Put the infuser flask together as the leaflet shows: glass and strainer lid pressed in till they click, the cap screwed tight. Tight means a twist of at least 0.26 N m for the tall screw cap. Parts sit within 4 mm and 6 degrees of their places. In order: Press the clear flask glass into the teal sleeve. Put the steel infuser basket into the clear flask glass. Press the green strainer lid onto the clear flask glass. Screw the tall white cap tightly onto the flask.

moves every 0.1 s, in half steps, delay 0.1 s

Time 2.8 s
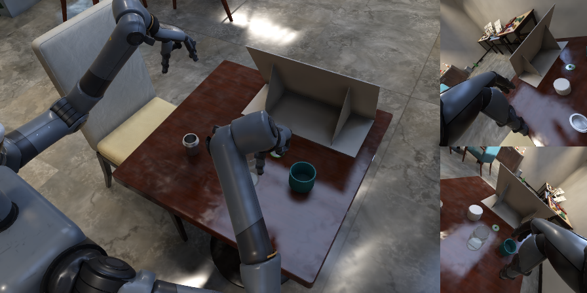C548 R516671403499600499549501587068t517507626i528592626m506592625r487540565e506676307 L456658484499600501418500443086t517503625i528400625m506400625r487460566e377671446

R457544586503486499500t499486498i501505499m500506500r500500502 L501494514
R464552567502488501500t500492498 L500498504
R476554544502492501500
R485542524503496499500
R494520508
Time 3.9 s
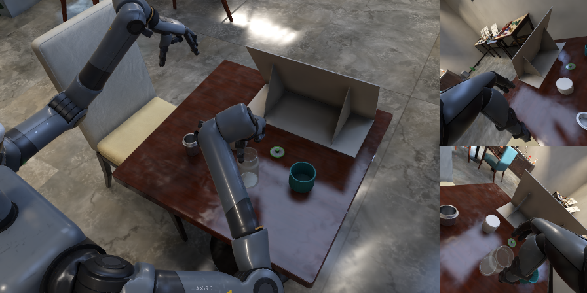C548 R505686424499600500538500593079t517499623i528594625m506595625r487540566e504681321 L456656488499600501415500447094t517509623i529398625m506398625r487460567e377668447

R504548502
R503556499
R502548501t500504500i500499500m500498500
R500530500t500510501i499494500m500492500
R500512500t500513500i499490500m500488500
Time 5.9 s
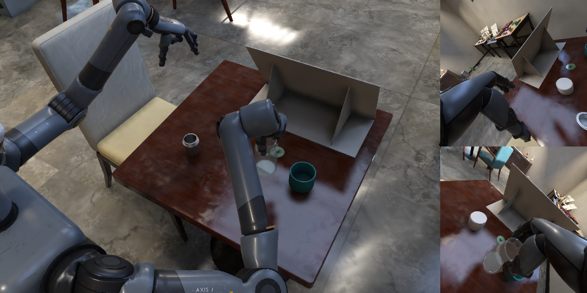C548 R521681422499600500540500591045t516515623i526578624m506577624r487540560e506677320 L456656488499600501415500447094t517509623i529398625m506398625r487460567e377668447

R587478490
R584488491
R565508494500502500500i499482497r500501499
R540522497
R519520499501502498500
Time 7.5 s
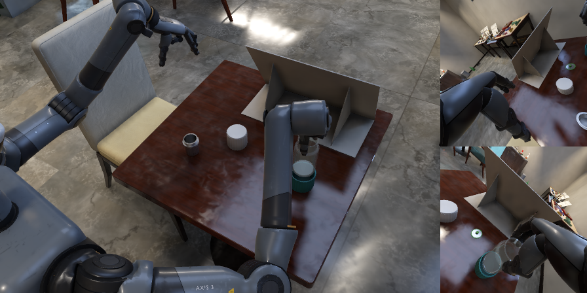C548 R546681419500600500543500590045t517515624i526578625m506576625r486543556e507673321 L456656488499600501415500447094t517509623i529398625m506398625r487460567e377668447

R499534502t504533492m500483495
R500544500
R498550499
R498544499
R500534500
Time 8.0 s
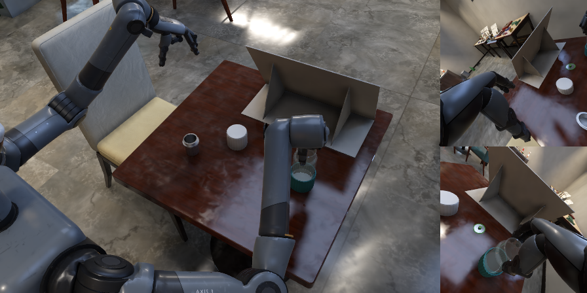C548 R546694420500600500543500590045t517515624i526578625m506576625r486543556e505679318 L456656488499600501415500447094t517509623i529398625m506398625r487460567e377668447

R501528498
R501524498
R500522500
R502520501 L504502502
R500504500t503534491i499482497m500482495
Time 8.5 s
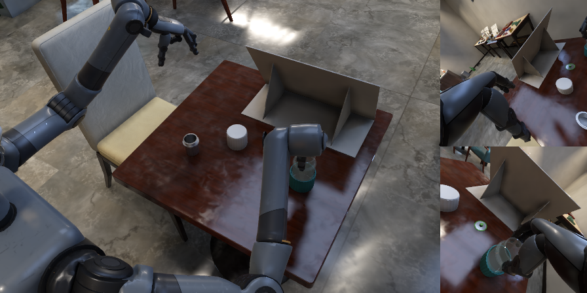C548 R546697419501600501543499590045t517515624i526578625m506576625r486543556e505680317 L455656488499600501415500447094t517509623i529398625m506398625r487460567e377668447

R498488499
R500484500
R500482500
R498488499
hold
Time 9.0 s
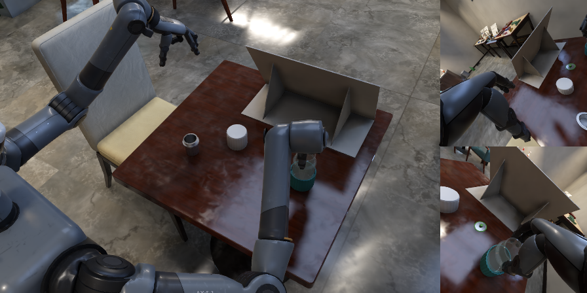C548 R546695420500600500543500590045t517515624i526578625m506576625r486543556e505679318 L456656488499600501415500447094t517509623i529398625m506398625r487460567e377668447

hold
Rt503533492i499483497m500483495
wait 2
Rt502532492i499484497
R500500500 L500500500498500499500
R500508500 L500504504492498494500
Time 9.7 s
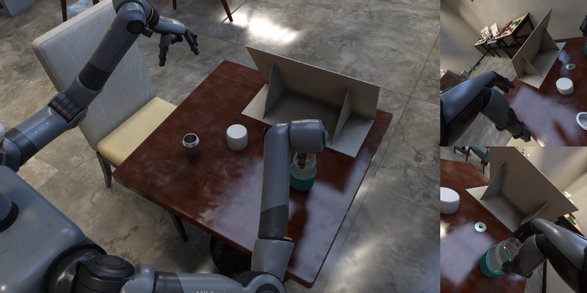C548 R546695420500600500543500590045t517515624i526578625m506576625r486543556e505679318 L456656488499600501415500447094t517509623i529398625m506398625r487460567e377668447

R498516499t502524495i499488498m500488496 L499510506484496487500
Rt501508499i500496499m500496499 L500516509476496481500
R500500500t500499500i500501500m500501500 L501520512472496476500
R500498500t500499500i500501500m500501500 L501522514472494476500
R500492500t500499500i500502500m500502500 L501522514471494478500
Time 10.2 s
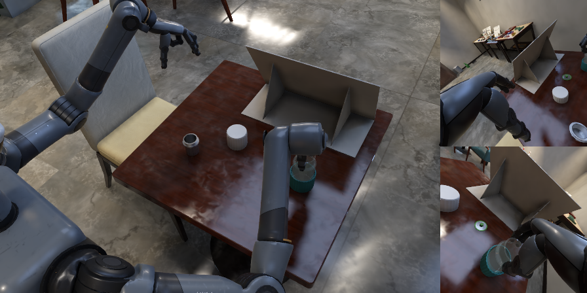C548 R546697419500600500543500590048t517513624i526579625m506577625r486543556e505680318 L457659489513598484417502444094t517509623i529398625m506398625r487460567e376673446

R500468500t500499500i500502500m500502500 L502522513469494477500
R497444501t500495500i501505500m500505500r500499502 L501522512470494475500
R491438504500498500500t501490500i501510500m500510500r500499505 L500522513472492476500
R479442509499494502500t500487500i501513500m500513500r500497507 L500520513472492476500
R456456519499490502500t500492500i501508500r500498507 L502520513471494478500
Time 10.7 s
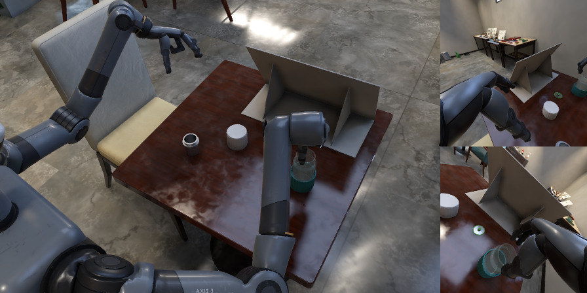C548 R545687420500600501543500590060t517508624i527585625m506583625r487542558e506676320 L458665492536584460421504438094t517509623i529398625m506398625r487460567e375680443

R430472529500486500500r500499505e501490514 L503522511471494478500
R416486534500484500500r500500503 L503524511472494476500
R410494536500482500500t500502500i500498500m500498500r500500502 L502524510470494475500
R409502540500482500500t500503500i500499500m500499499r500500501 L503524511470494475500
R409506540500482500500t500510500i500496500m500495499r500500499 L505524512471494478500
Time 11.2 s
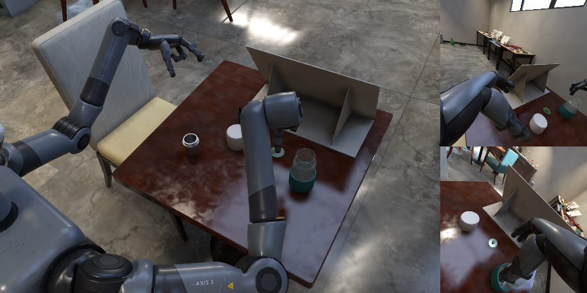C548 R524680429500600500529500596075t517501624i528592625m506592625r487540566e506675327 L460671494557557441426503432094t517509623i529398625m506398625r487460567e376689439

R409508540500482500500t500502500i500499500m500499500r500500501 L505524512471494478500
R409510540499482502500t500499500r500500501 L504526509471494478500
R407512539499482502500r500500501 L506528510478494482500
R405516538502484501500m500501500 L508526511484496487500
R406520536502484501500 L505518507492498494500
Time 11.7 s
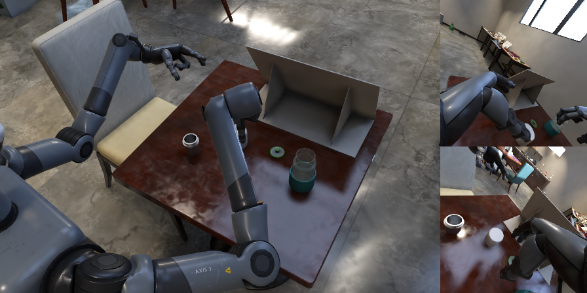C548 R501683439500600499514501599071t517503624i528590625m506591625r487540567e503677335 L462676497568531433430500429094t517509623i529398625m506398625r487460567e377693435

R407520539500482500500 L504508502
R407522539500482500500
R408528537500482500500
R410536536500482500500
R419542534502484501500
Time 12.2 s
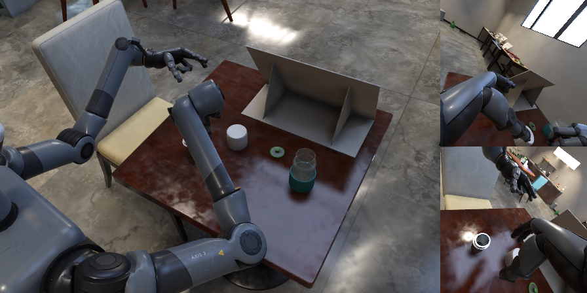C548 R475689449500600499497501600071t517503624i528590625m506591625r487540567e497680346 L463678498569527433430499428094t517509623i529398625m506398625r487460567e377693435

R438548526502488501500
R461546518502492501500
R482532508
R495514502500498500500
hold
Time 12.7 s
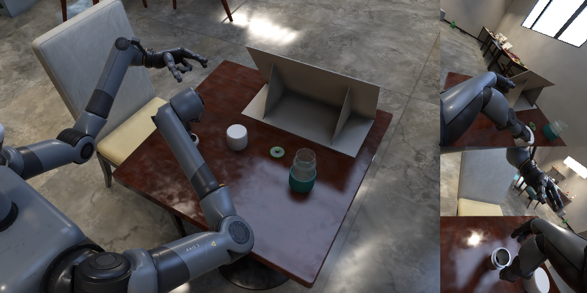C548 R460700456500600500487500599072t517503624i528590625m506591625r487540567e491685351 L463678498569527433430499428094t517509623i529398625m506398625r487460567e377693435

hold
hold
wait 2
R499520497
R500540496
R500544496
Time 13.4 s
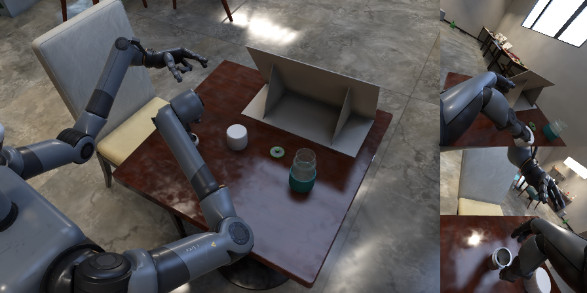C548 R460704455500600500487500599072t517503624i528590625m506591625r487540567e491687350 L463678498569527433430499428094t517509623i529398625m506398625r487460567e377693435

R499536497t500502500i500498500m500497500
R498522499t500508500i499493500m500492500
R500510500t500511500i499489500m500488500
Rt500511500i499489500m500488500
Rt500510500i499489500m500488500
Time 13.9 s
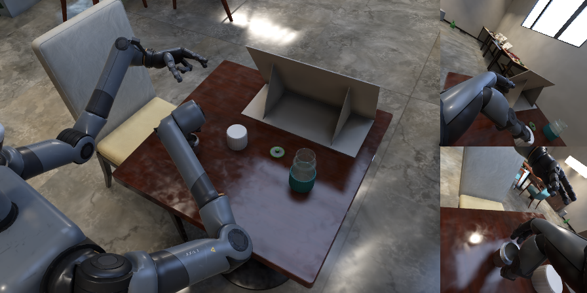C548 R460710455500600500487500599059t517509624i527584625m506584625r487540567e490689348 L463678498569527433430499428094t517509623i529398625m506398625r487460567e377693435

Rt500509500i499488500m500488500
Rt500498500i500499500m500499500
Rt501502499i500500499m500500499r500500499
Rt501506499i500500499m500501499r500500497
Rt501506499
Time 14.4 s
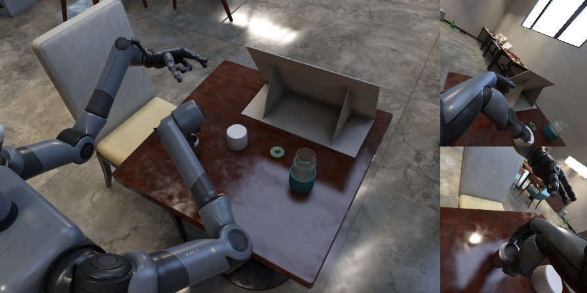C548 R460710455500600500487500599044t517515624i526575625m506574624r487540566e490689348 L463678498569527433430499428094t517509623i529398625m506398625r487460567e377693435

Rt500507500i500496500m500497500r500500497
R504488497i500495500m500496500r500500497
R509468496500502500500
R526450489500504500500t501508499i500494499m500495499r500501498
R548440478500506500500t501510499m500494499r500501498
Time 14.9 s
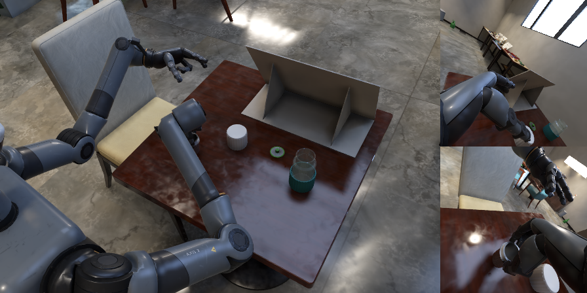C548 R461707455500600500488500599041t516516624i526574625m506574625r487540562e491688348 L463678498569527433430499428094t517509623i529398625m506398625r487460567e377693435

R568440470500510500500t501511498i500494499r500501498
R579442467500510500500t501512498i500494499m500494498r500500497
R585448464500510500500e532472465
R588454463500508500500
R590458464500508500500r500501498
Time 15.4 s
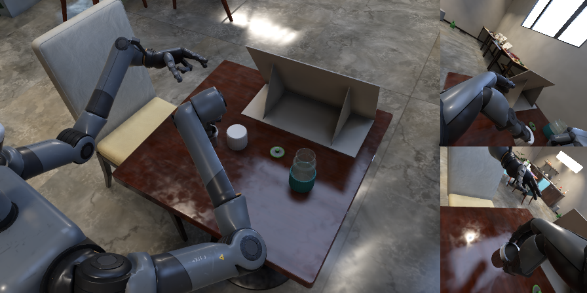C548 R482690446500600500497500600040t517517624i526574625m506573625r487541558e500680339 L463678498569527433430499428094t517509623i529398625m506398625r487460567e377693435

R590460464497510501500
R590460464497510501500
R589462466500510500500
R590464464500510500500
R591468460500510500500
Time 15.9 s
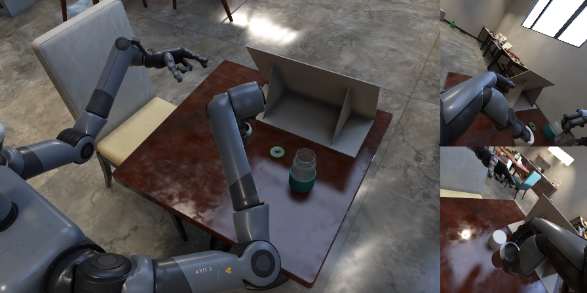C548 R504681437499600500504500600040t517517624i526574625m506573625r487542557e504675333 L463678498569527433430499428094t517509623i529398625m506398625r487460567e377693435

R592470459500510500500
R592474459498510499500
R591476460499510497500
R592482459501510498500
R583492463500508500500
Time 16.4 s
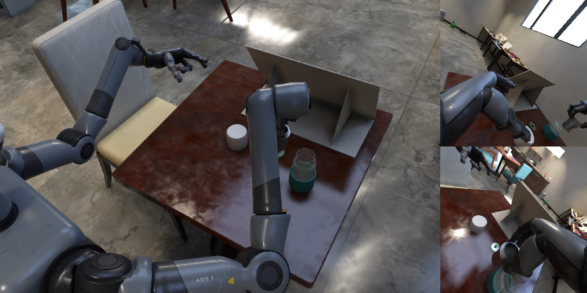C548 R530673426499600500514500599040t516517624i526574625m506573625r487542557e507670326 L463678498569527433430499428094t517509623i529398625m506398625r487460567e377693435

R567506472
R543510482501504498500
R517508493
R503504499498500499500
hold
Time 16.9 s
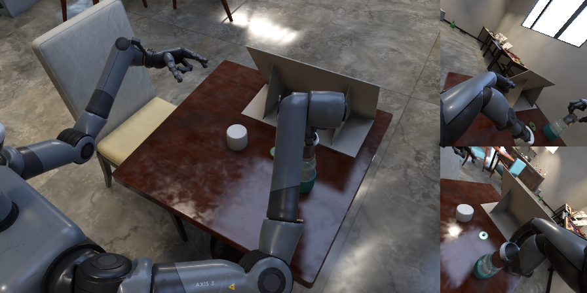C548 R545674419500600500519500598040t516517624i526574625m506573625r487542557e508668323 L463678498569527433430499428094t517509623i529398625m506398625r487460567e377693435

hold
hold
hold
hold
R499512502502500496500
R500524504503500495500
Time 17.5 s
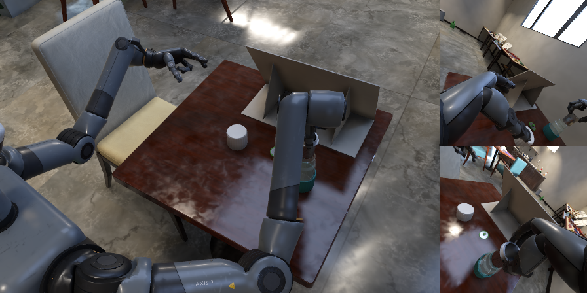C548 R545674419500600500518500598040t516517624i526574625m506573625r487542557e508668324 L463678498569527433430499428094t517509623i529398625m506398625r487460567e377693435

R501534503502500496500
R499538502
R500548500
R502552501
R500546500
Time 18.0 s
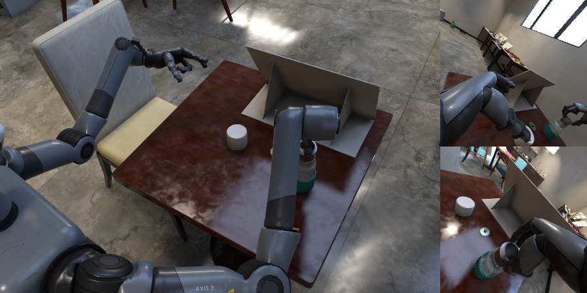C548 R545686420502600501518499598040t516517624i526574625m506573625r487542557e507674320 L463678498569527433430499428094t517509623i529398625m506398625r487460567e377693435

R500534500
R500516500
R498504499
hold
hold
Rt501509499i500495500m500495499r500501500
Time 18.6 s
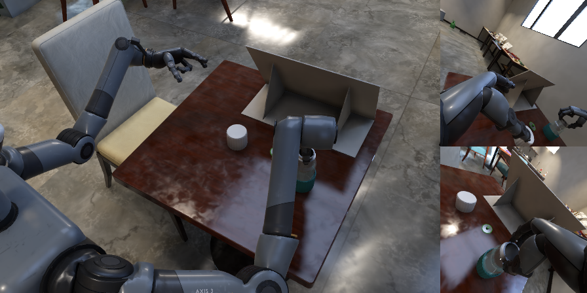C548 R545691420502600501518498598041t516516624i526574625m506573625r486543557e506676319 L463678498569527433430499428094t517509623i529398625m506398625r487460567e377693435

Rt500503500i500498500m500498500
R500500500t500499500i500501500m500501500r500499500
R500494500t500499500i500501500m500502500r500499500
R501472498t500498500i500502500m500502500
R500448500t500498500i500503500m500503500
R494442511502504501500t500495500i501507500m500507500r500500502
R487454525500508500500t500490500i501511500m500512500r500499505
R476480549500510500500t501492500i501510500r500498506
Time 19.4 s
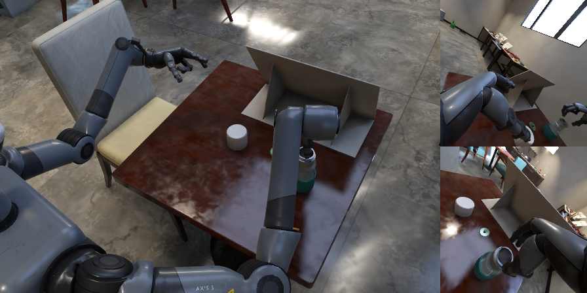C548 R545681422502600502520498598051t516512624i527580625m506579625r487542558e507672324 L463678498569527433430499428094t517509623i529398625m506398625r487460567e377693435

R466506568499512502500t501506500i500495500m500495500r500499508
R460532574499516502500t500513500i499490500m500488500
R461550572500516500500m500488500
R465566565500516500500t500511500i499494500
R473576556502516501500t500504500i499494500m500494500e481524531
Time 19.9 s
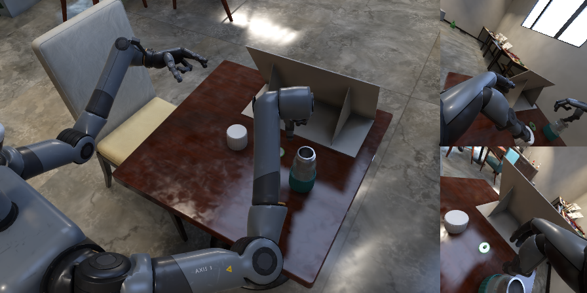C548 R536686438501600500532500595042t517517624i526577625m506575625r487540566e504673335 L463678498569527433430499428094t517509623i529398625m506398625r487460567e377693435

R479586543502516501500t500503500i499493500
R485588533500516500500t500503500
R489580521500512500500t500504499i500497499m500497499
R492564511500508500500t500502500m500499500
R495538504t500501500
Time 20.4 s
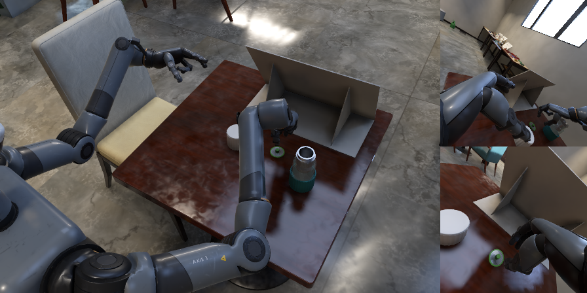C548 R531708449500600500545500589028t517524624i525569625m506569625r487540567e499681341 L463678498569527433430499428094t517509623i529398625m506398625r487460567e377693435

R499516502
R500504500
hold
hold
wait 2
R498516499
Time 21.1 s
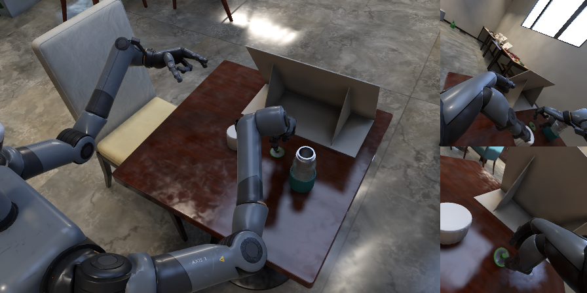C548 R530713450500600500546500589027t517525624i525568624m506569625r487540567e498683342 L463678498569527433430499428094t517509623i529398625m506398625r487460567e377693435

R497534501
R497538501
R497532501t500503500i500499501m500496500
R498522499t500505500i500497501m500494500
R500510500t500505500i500496500m500494499
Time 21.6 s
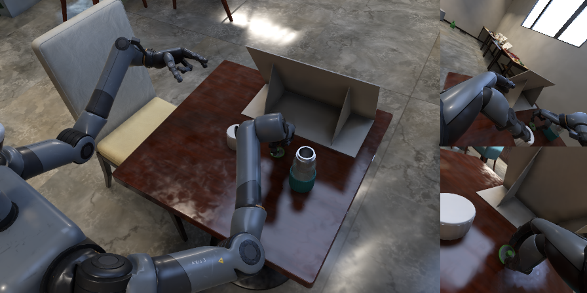C548 R530720450500600500546500589026t517525624i525568624m506568625r487540567e496686341 L463678498569527433430499428094t517509623i529398625m506398625r487460567e377693435

Rt500505500i499493500m500494500
Rt500505500i499493500m500494500
Rt500505500m500495500
Rt500505500i499493500m500494500
Rt500505500i499493500m500494500
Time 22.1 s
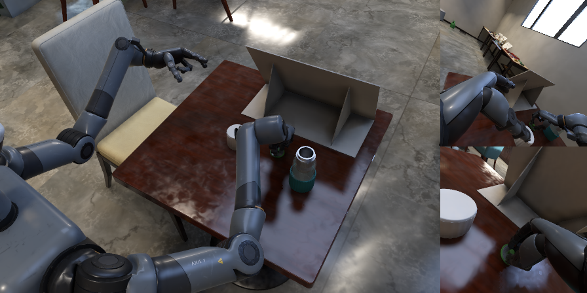C548 R530722450500600500546500589008t517534624i525559625m506558625r487540567e496686341 L463678498569527433430499428094t517509623i529398625m506398625r487460567e377693435

Rt500501500i499493500m500494500
R501496498t500504498i500497498m500499498
R501476498t501509497i500497498m500498498r500500498
R502452496t502514495i500496497m500497497r500500497
R504426493
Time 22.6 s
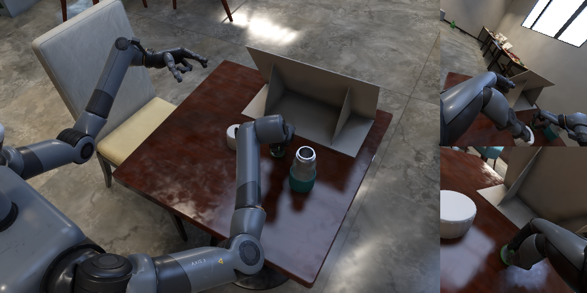C548 R530718450500600500546500589004t517535624i524556625m506555625r487540566e497684341 L463678498569527433430499428094t517509623i529398625m506398625r487460567e377693435

R507410488t501511497i499494498m500495498r500500497
R510400481i499493498r500500497
R514402474e522460489
R518406462r500500497e524460481
R524412451
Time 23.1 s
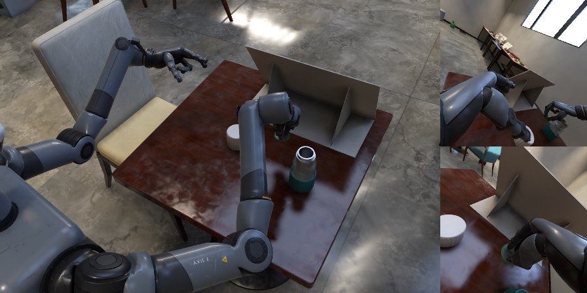C548 R532696446500600500546500589003t517536623i524556625m506555625r487540561e501677340 L463678498569527433430499428094t517509623i529398625m506398625r487460567e377693435

R529426441
R534442432500502500500r500501498
R538466425
R536486424499500502500
R529512441r500501498
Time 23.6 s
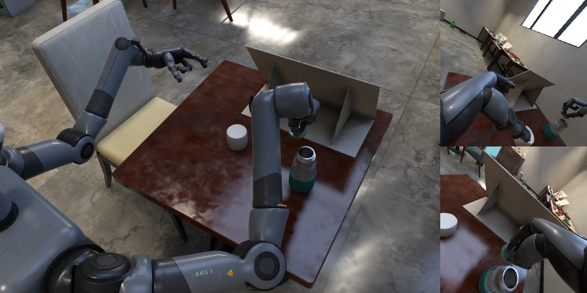C548 R541678429500600501547499588003t517536623i524556625m506555625r487541558e506671329 L463678498569527433430499428094t517509623i529398625m506398625r487460567e377693435

R520530463
R509528482
R502514496
hold
hold
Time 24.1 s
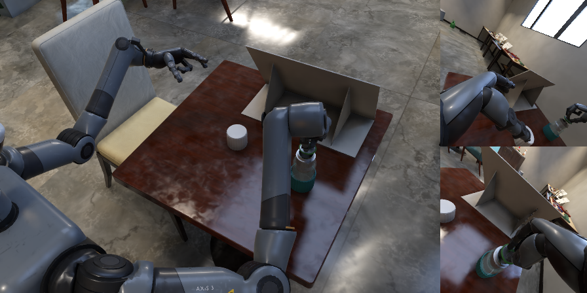C548 R545682419500600500547500588003t517536623i524556625m506555625r486542556e507674321 L463678498569527433430499428094t517509623i529398625m506398625r487460567e377693435

hold
hold
hold
R499510497504500500500
R497520496507500499500
R497524496
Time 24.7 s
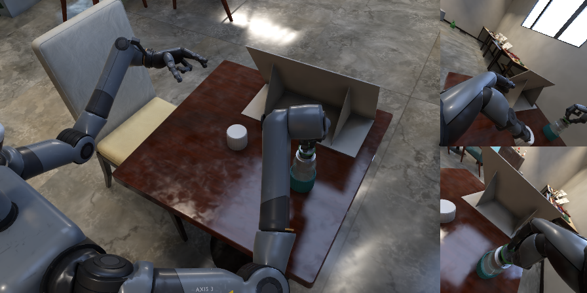C548 R545684419499600502547499588003t517536623i524556625m506555625r486542556e507675320 L463678498569527433430499428094t517509623i529398625m506398625r487460567e377693435

R498524499
R499522502
R500526500500500500500
R500526500
hold
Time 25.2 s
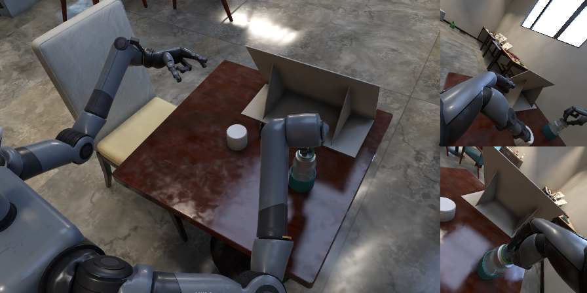C548 R545687419501600504547496588003t517536623i524556625m506555625r486542556e506678318 L462678497569527433430500428094t517509623i529398625m506398625r487460567e377693435

R502514501
R502506501
R502496501
R502486501
R500484500
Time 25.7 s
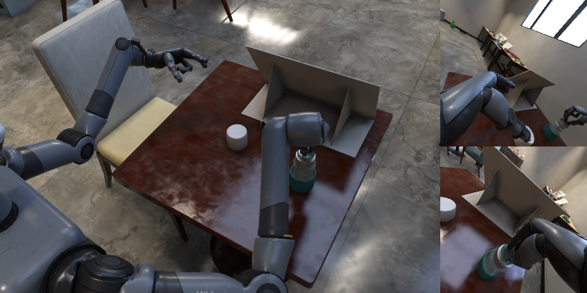C548 R545686419500600503547497588003t517536623i524556625m506555625r486542556e506677318 L463678498569527433430499428094t517509623i529398625m506398625r487460567e377693435

R500488500
hold
R500498500
hold
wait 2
R499508502
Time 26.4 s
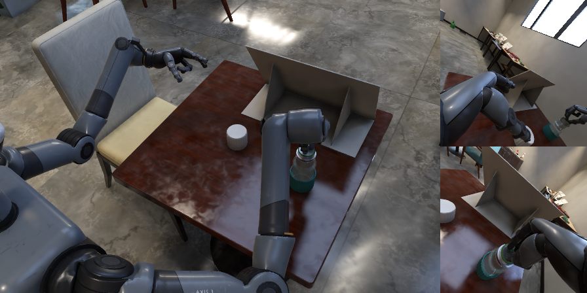C548 R545685419500600503547497588003t517536623i524556625m506555625r486542556e506676319 L463678498569527433430499428094t517509623i529398625m506398625r487460567e377693435

R499516502t501508498i500495498m500496498
Rt500503499i500498499m500499499
Rt500499500i500501500m500501500
R498498499t500499500i500501500
R498492499
